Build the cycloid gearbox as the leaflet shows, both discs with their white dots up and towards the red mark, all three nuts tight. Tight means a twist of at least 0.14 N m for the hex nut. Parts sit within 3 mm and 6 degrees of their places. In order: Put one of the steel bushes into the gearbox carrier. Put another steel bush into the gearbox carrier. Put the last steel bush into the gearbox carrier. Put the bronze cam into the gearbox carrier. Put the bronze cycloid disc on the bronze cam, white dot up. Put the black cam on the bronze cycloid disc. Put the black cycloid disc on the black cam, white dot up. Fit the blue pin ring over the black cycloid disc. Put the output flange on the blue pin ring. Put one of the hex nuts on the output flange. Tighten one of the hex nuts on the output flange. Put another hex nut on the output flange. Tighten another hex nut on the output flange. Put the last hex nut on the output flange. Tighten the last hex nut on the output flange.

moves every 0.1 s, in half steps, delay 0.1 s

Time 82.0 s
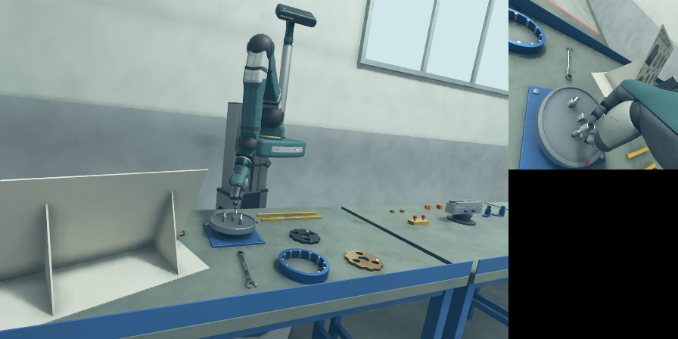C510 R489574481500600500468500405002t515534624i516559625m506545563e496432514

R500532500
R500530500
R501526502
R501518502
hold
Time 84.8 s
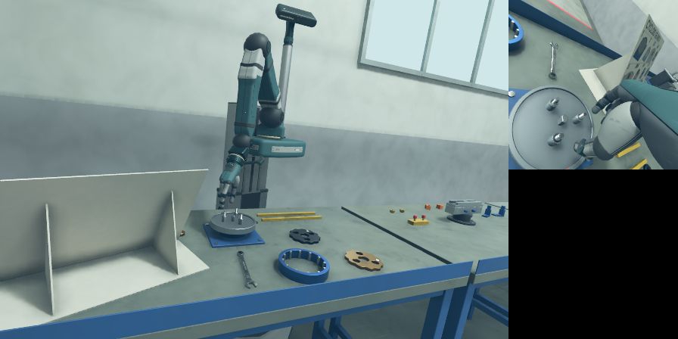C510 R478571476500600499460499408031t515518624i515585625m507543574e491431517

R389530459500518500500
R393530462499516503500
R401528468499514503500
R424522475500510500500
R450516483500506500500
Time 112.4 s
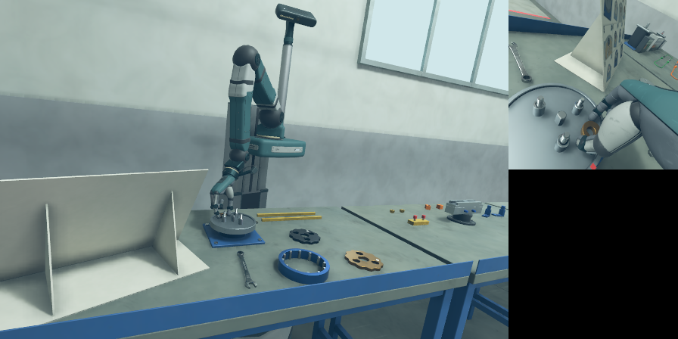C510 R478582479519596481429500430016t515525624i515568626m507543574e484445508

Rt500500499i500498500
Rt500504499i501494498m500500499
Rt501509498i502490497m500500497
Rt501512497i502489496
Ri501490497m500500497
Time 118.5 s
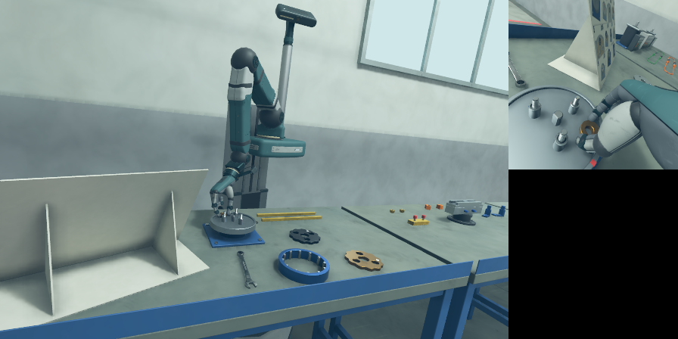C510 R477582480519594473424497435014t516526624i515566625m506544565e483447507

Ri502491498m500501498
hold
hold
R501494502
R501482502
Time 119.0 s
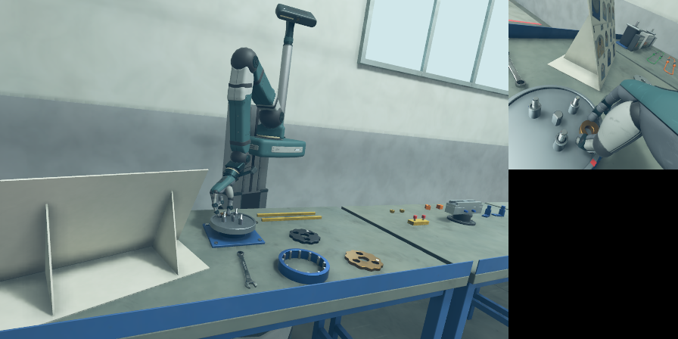C510 R477582480520594473424497435014t516526624i516566625m506545563e483447507

R500464500
R501454497500498500500
R512460492503494501500
R523472480503488503500
R532484470502482506500
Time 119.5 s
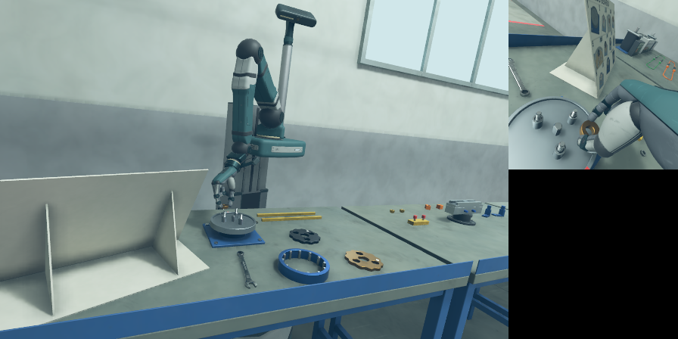C510 R479573479520595475426497432014t514526624i516566625m506545563e486438513

R537494467502480506500
R536500469502482506500
R530500475501484504500
R519500487
hold
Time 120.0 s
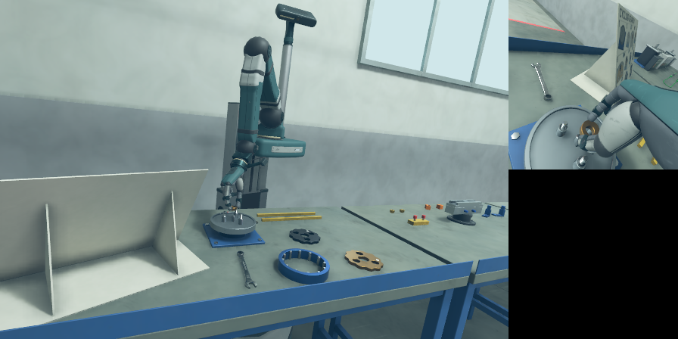C510 R487572472519596480438495422014t514526624i516566625m506545563e493436512

hold
hold
R502508499505500496500
R501516497509502495500t502510498
R499524498
R498528501
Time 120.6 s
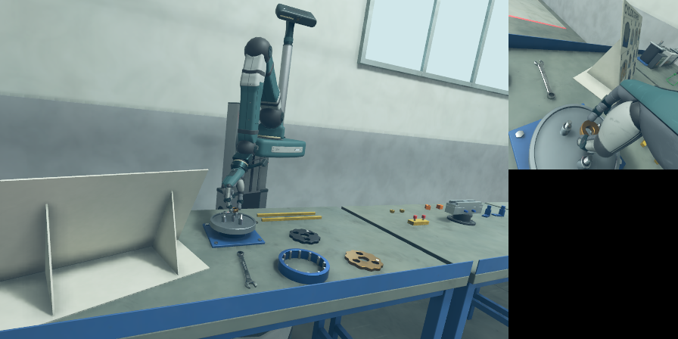C510 R488574471521596483438499422014t514526624i516566625m506545563e494436511

R500524500
R501518502
R501514502
R500514500
R500514500
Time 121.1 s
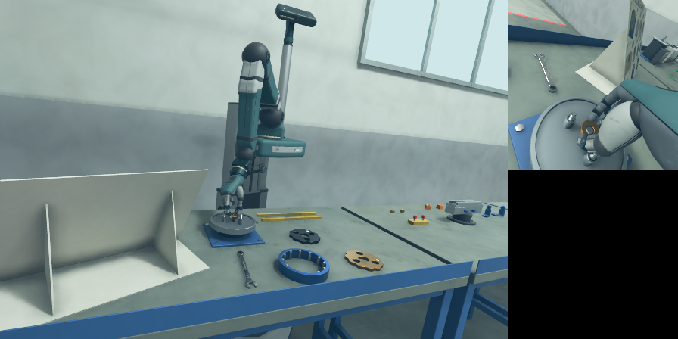C510 R488580472521596483438500422014t515526624i516566625m506545563e493442507

R500512500
R500510500
hold
R503510501
hold
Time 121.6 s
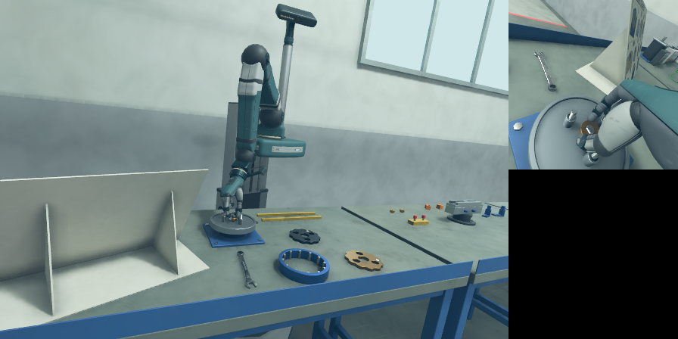C510 R487581471520596482438499422014t516526624i516566625m506545562e492444506

Rt500508498i501493498
R504506501t500503500i500498500
R504504501t500499500i500501500
R506502498t499497500i500503500
R506500498t499496500i500504500
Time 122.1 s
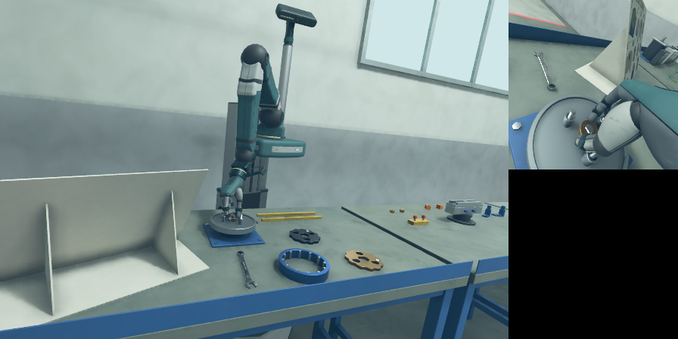C510 R487581472520596483438499422016t517524625i516567625m506545562e492444506

hold
Rt500499500
Rm500500499
R503500501
Rm499499499
hold
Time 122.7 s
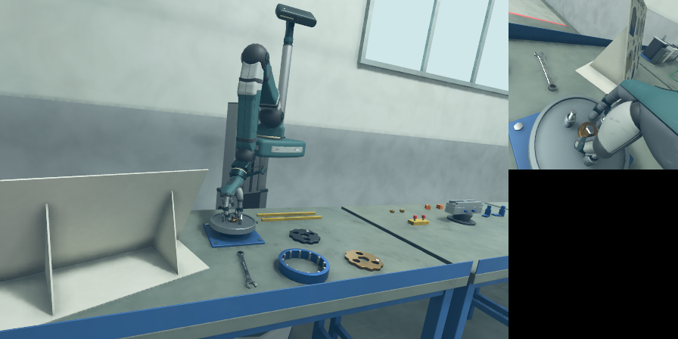C510 R488581472521596483438500422021t516521624i516570625m506545562e492443506

hold
R499476498t500497500i500504500m500499505
R508454497500498500500i500505500m501499508
R540452489501486502500t499497500i499504500m501500508
R577464479504472505500m501500506
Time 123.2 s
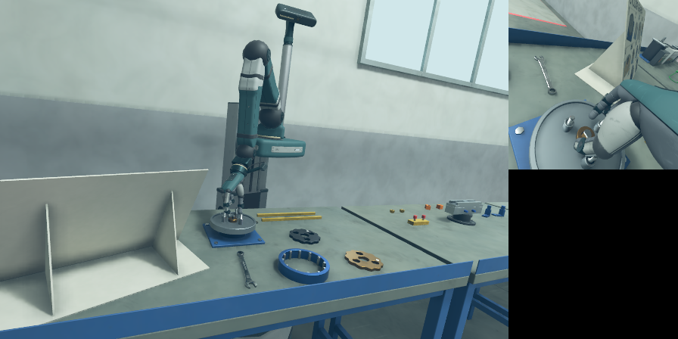C510 R488576471521596483438500422024t516519624i516574625m506543566e494438509

R602484470504462507500m500500505
R618502467503456508500
R623510465503454508500
R626512467503456508500m500501501
R626514467501458508500
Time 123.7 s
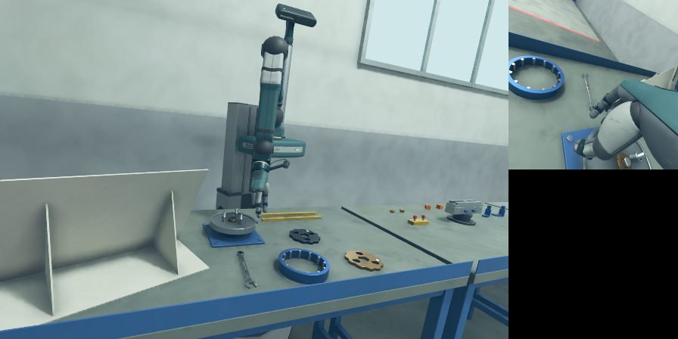C510 R514573464518598493469499405026t515518625i515575625m506543573e511435509

R628516468501458508500
R628514468501458508500
R629514470501460508500
R629514470498462507500
R627516470498464507500
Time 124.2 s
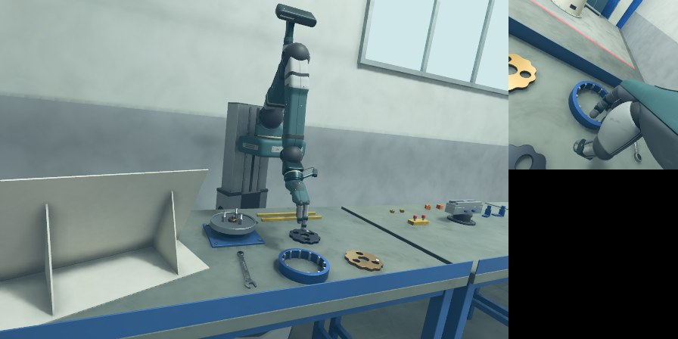C510 R547576456511599500508499400027t515518625i515575625m506544574e530440506

R627516470498464507500
R627514470498466507500
R621514472498468507500
R614514475498472507500
R589510481497478505500
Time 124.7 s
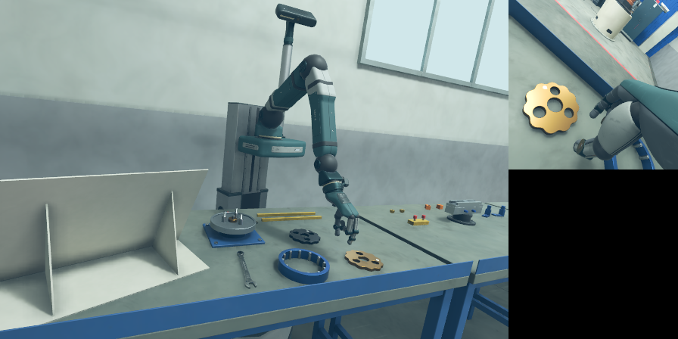C510 R579580448503600501539500408027t515518625i515575625m506544574e547448506

R561506488497486503500
R532502494
R510502499
hold
R503500501500500500500
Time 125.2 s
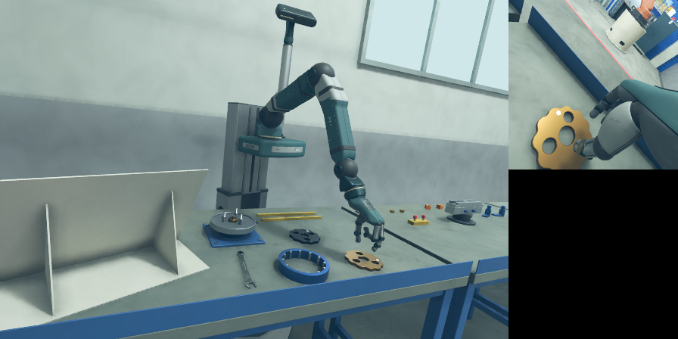C510 R593582445500600500550500413027t515518625i515575625m506544574e553453506

hold
R500500500
R500502500
R506514506499500498500
R515530512
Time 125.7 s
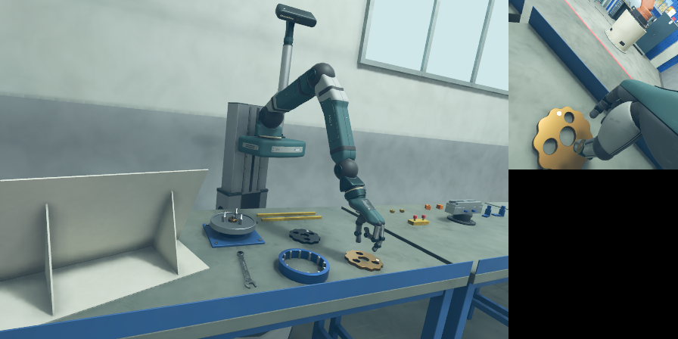C510 R593582445500600500550500413027t515518625i515575625m506544574e553454506

R520544516501500497500
R520550516501500497500
R512540511501500497500
R506528504500498500500
R501514504496488508500
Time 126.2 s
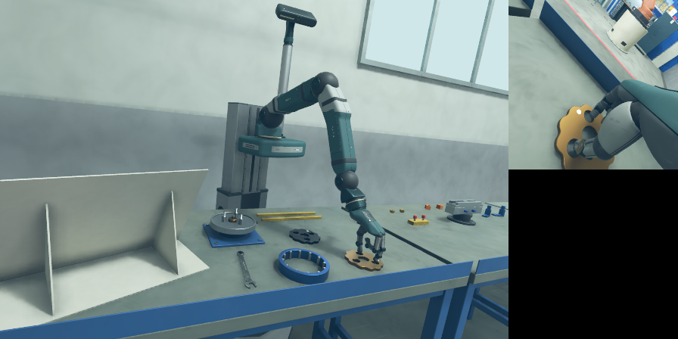C510 R598593448502600501550500413027t515518625i515575625m506544574e558462505

R500504506490474514500
R503498508485466518500
R501500508482460521500
R499502509478456522500
R497502511474456523500
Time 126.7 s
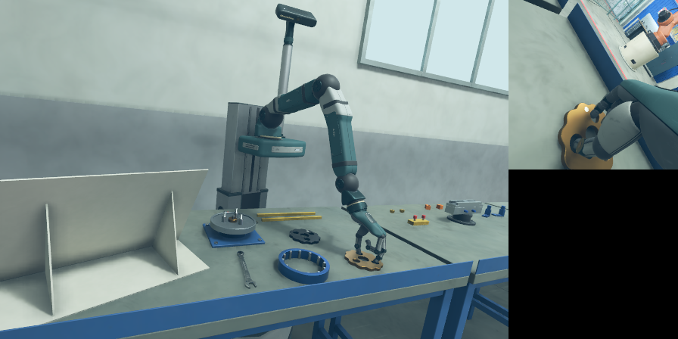C510 R598594449492599492567499425026t516519624i515576625m506544574e559463505

R497502511471458520500
R497504511468460519500t497498500
R497504511468462517500t496498500i501501500
R497504511469468515500
R498504507482482508500
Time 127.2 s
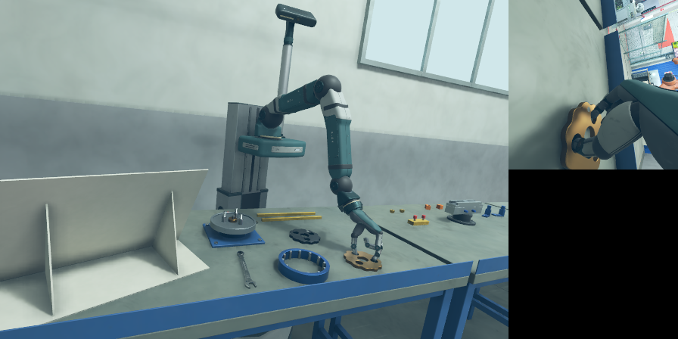C510 R596594451482588456592499460026t517519624i514576625m506544574e561463506

R501502502495494504500t496498500
Rt496498500
Ri502500501
R500500500t496498500
R499486498506508494500
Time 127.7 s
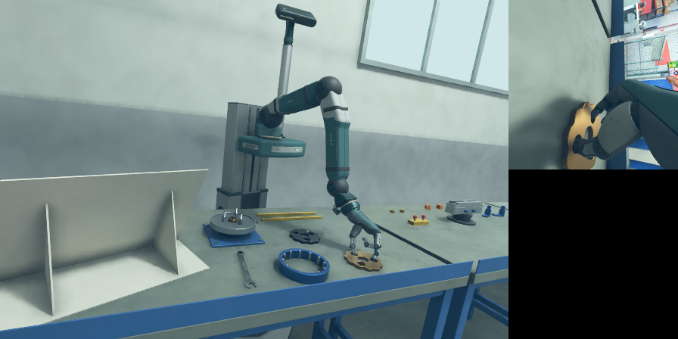C510 R596594451482583448595500468026t516518624i515576625m506544574e562464506

R497474497514520485500t496498500
R491478491524540471500t501500500
R485490486534558457500i499500499
R482496483537566452500t503501500
R480498484537568452500
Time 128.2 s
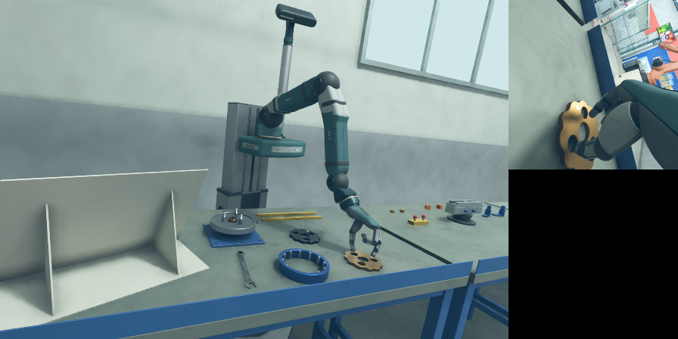C510 R594591450489594468580489441028t513517624i516576626m506544574e558460506

R478500484536570450500
R477502487534570451500
R477506489533568453500
R479510492528560459500
R485516494518540473500
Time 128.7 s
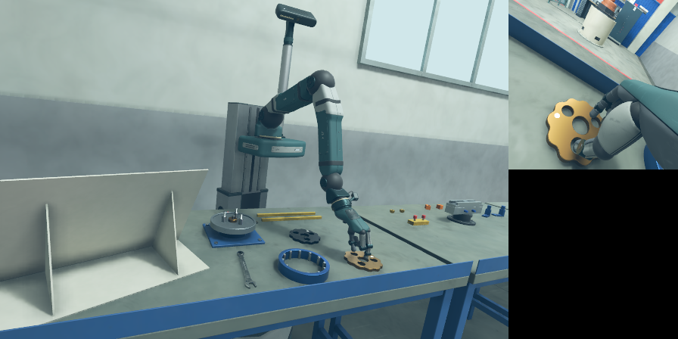C510 R590591447525597498521493403027t515517625i516576625m506544574e553461503

R492520496507518489500
R499514496501492508500
R504504492497472524500
R506498492496462533500
R508498493492456534500
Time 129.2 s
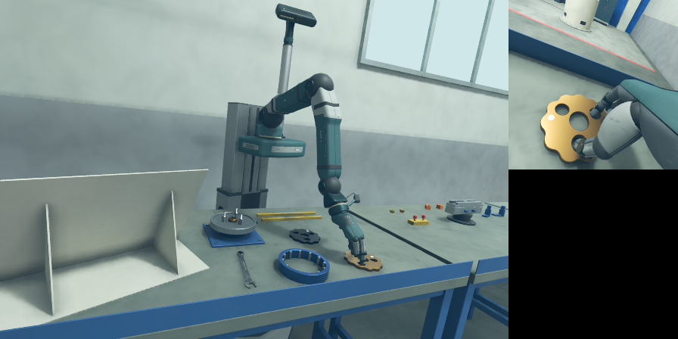C510 R589595446528596503512499401026t516518624i515576625m506544574e552463501

R509498495489452535500
R511500496486448534500t497499500
R512500498482446534500i500501501
R513502500479446532500t496498500
R513502502475446532500t495498500
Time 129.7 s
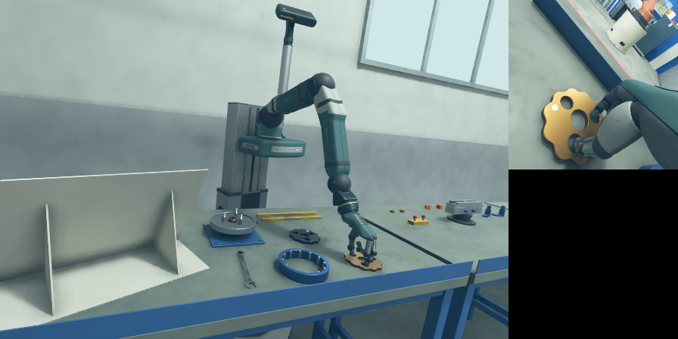C510 R589594444495600496555499417025t518519624i515575625m506544574e554463502

R513504502472446528500
R512506504467450528500t495497500i501501500
R511506507464452525500
R509506508463458521500t495497500
R507506508466466518500i501501500
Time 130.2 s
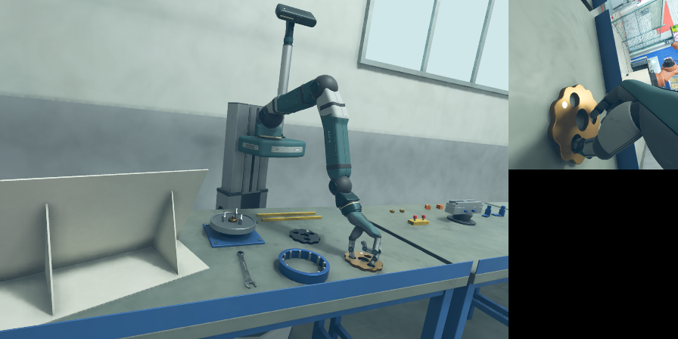C510 R591594443480590461588499452026t516518625i514575625m506544574e557464503

R504506507478480511500
Ri501502500
hold
Ri502501500
R503502503502500499500t500499499
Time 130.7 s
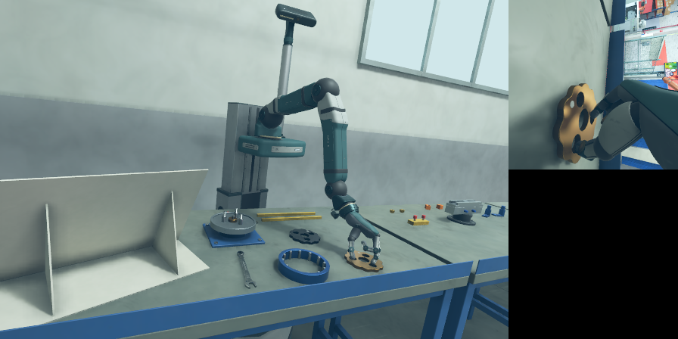C510 R592594443480580443594500467027t513517624i514576625m506544574e559466504

R505490503504506494500
R505476503510514486500t501499500
R506478500522532470500t502501500
R506488498532548456500t502501501i499499500
R505496496534556451500
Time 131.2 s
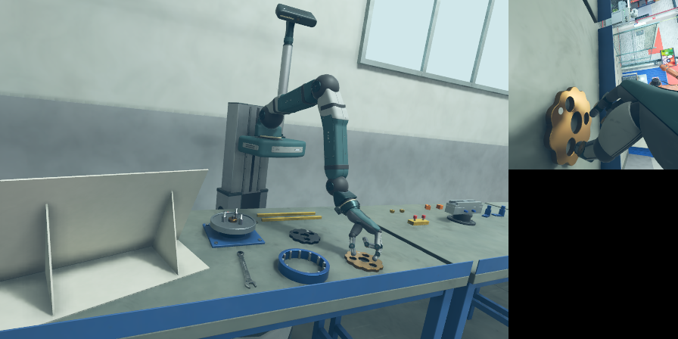C510 R593591444482584449591495459029t513516624i516577625m506544574e558463504

R503500497536556450500
R502500499534558451500
R503500501534558449500
R503502501534558449500
R501502502532558451500
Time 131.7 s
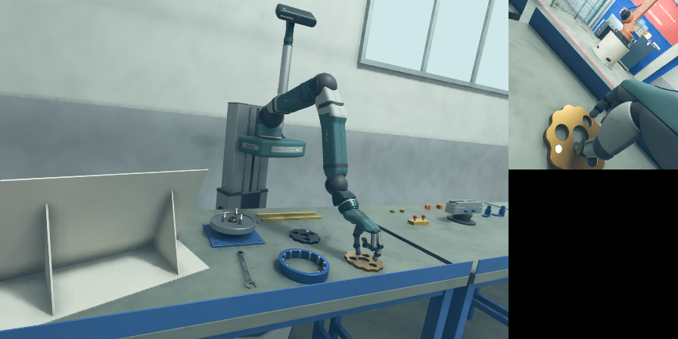C510 R595591445513598486545482413027t515517625i515576625m506544574e556463503

R501504502531554454500
R501510502527548460500
R500518500516532473500
R500522500508512491500
R503514501502490512500
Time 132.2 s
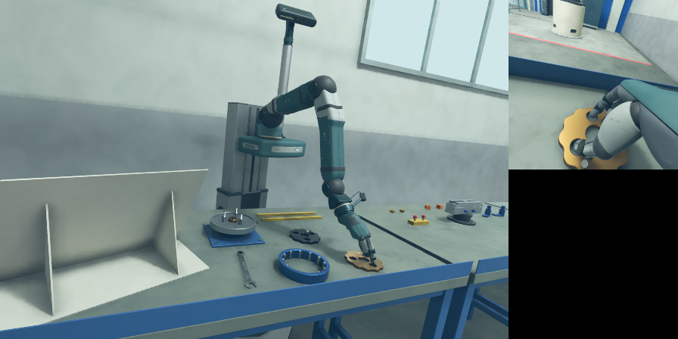C510 R597593446546589498497499400027t515517625i515576625m506544574e555465502

R505502503499472530500
R506496504496460537500
R504496507494452540500
R505498509490448539500
R507498508485446539500
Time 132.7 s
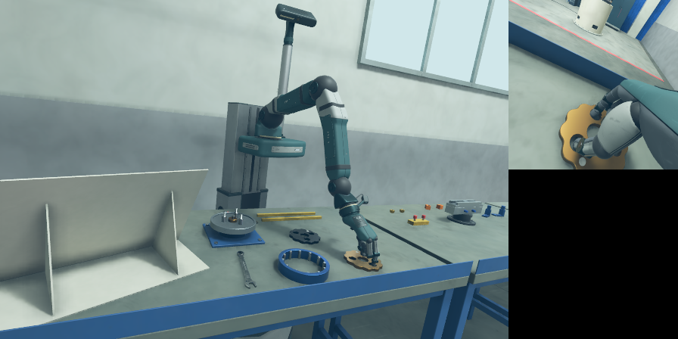C510 R597595447522597505524500403026t517519625i515576625m506544574e556464503

R506498511482444535500t497498499
R504498513480442534500
R503500514475444532500
R503502514472444530500t496497500i500501500
R501504515469448527500
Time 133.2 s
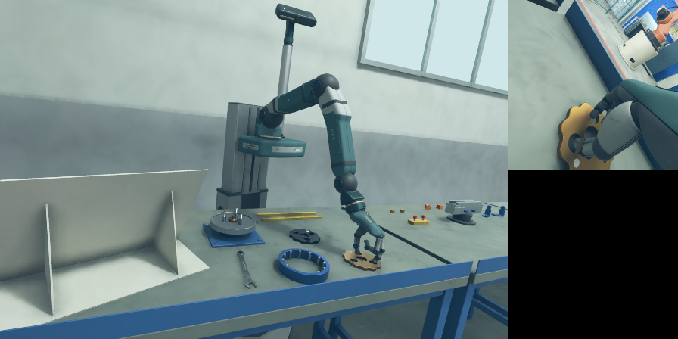C510 R596594449490599489569499428025t517519624i515575625m506544574e558463505

R498504513466452524500t495497500
R498504513463456521500i501501501
R497506511464462518500i501501501
R498504507478478511500t495498501
R501504504
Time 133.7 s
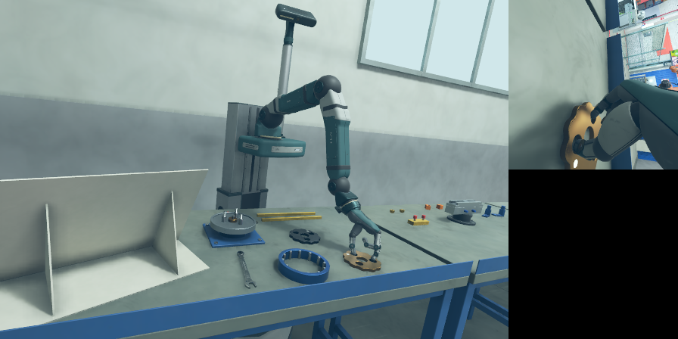C510 R595594450482585451593499464027t515518624i514576626m506544574e561464506

hold
Rt499499500
R503502501502502499500t500499500i502500500
R500488500506508494500
R497476497513520483500t501499500i501500499
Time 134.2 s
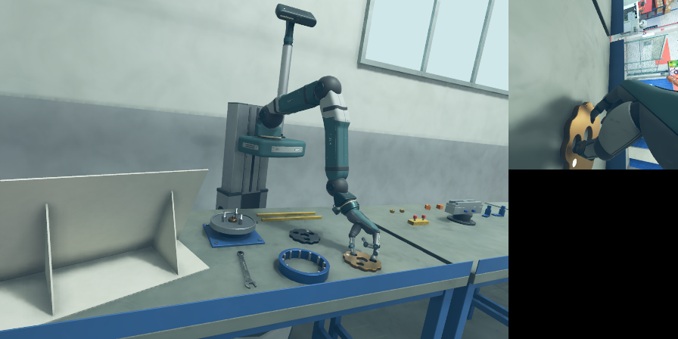C510 R595594450482583448594500467027t512517625i515576626m506544574e561464506

R491478491523542469500t502500500
R485490486534560455500t502501500i499500500
R482496483538568449500t502501500
R480498484538570449500
R476500485536570450500
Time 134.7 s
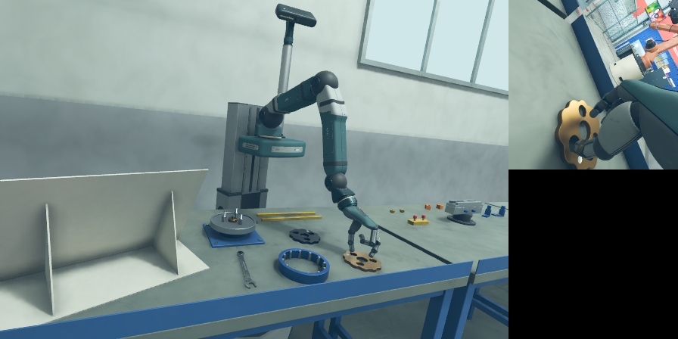C510 R592591449495597476569486429028t514517625i515576625m506544574e557460505

R477502487534570451500
R477506489532568451500
R480510490527560455500
R484516495518540471500
R492520496509518489500
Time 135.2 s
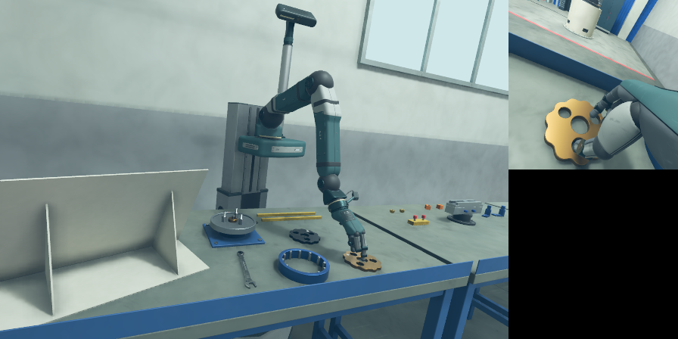C510 R588592446533594499507496400027t515517625i515576626m506544574e552461501

R499516496503494508500
R503506495499476522500
R504498494497466528500
R506496494495464529500
R506498494494464527500
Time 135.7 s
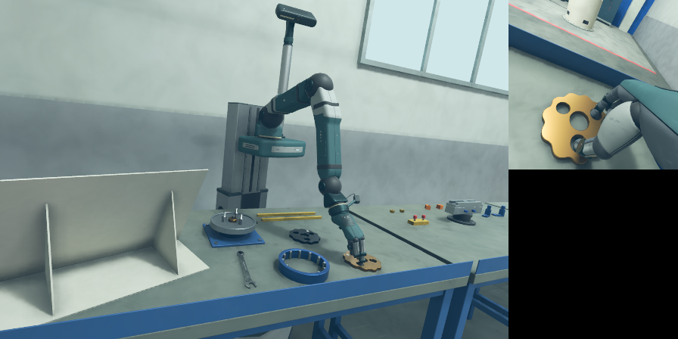C510 R588595445525597504515500401026t516518625i515576626m506544574e552463501

R507498496495470523500t498499500
R506498498496482512500t497499500
hold
Rt497498500
hold
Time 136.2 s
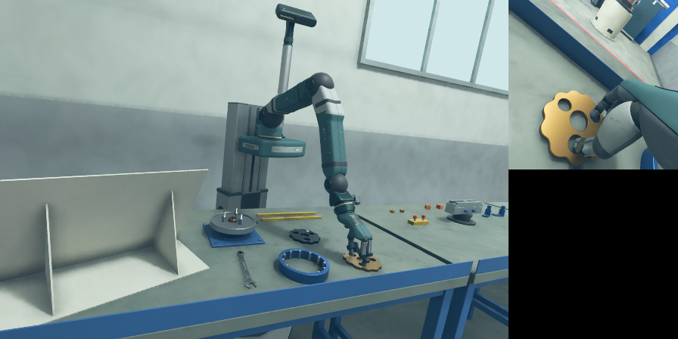C510 R588594444509600503535500406025t517519625i515575625m506544574e552463501

Rt496498500
hold
Rt496498499
R501502504
Rt497497499
Rt497497500i500501500
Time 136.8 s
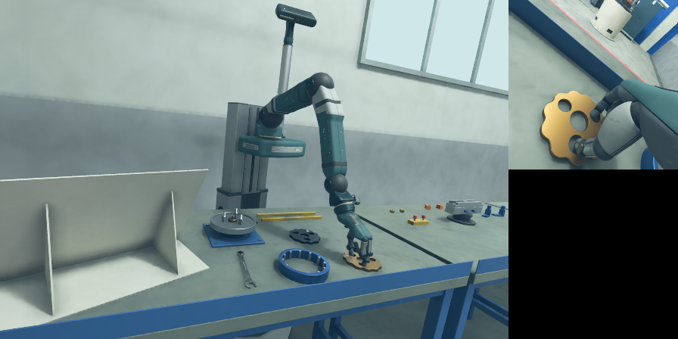C510 R588594444509600503535500406025t515519624i515576626m506544574e552463501

Rt497496500
hold
R501492508501496502500t497496501
R501478521498488507500
R501474535495482510500t498496501
R502484544495478510500t500498500
R503494535497482509500t502501500i500499500
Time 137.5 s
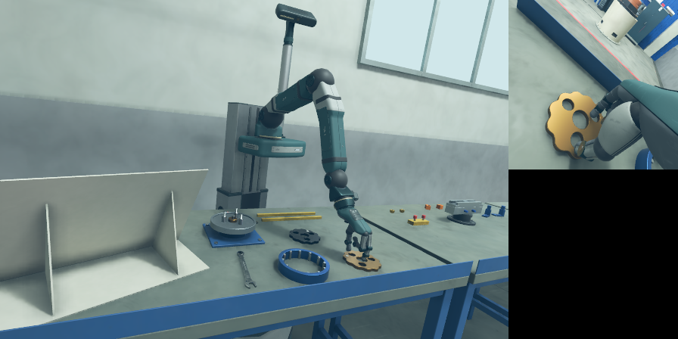C510 R588591449504600502542500409029t513516625i515577626m506544574e553458504

R501500516t502502500
Rt502502500
R500500500500500500500
hold
Ri500501500
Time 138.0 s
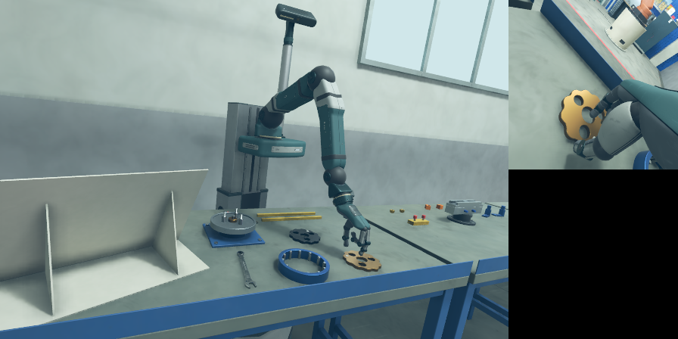C510 R588590453500600500549500413027t515517624i515576626m506544574e554456505

Rt500494501i500509501
Rt500483501i500515501
Rt500478500i500524499
Rt500478498i500520497
Rt500486497
hold
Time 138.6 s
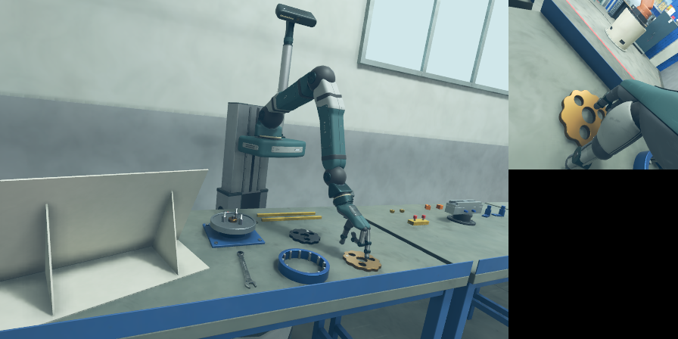C510 R588590453500600500549500413063t515495625i515602625m506544574e554456505

hold
hold
hold
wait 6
Rt500513502i500494501
R500500500498498501500t500517500i500489500
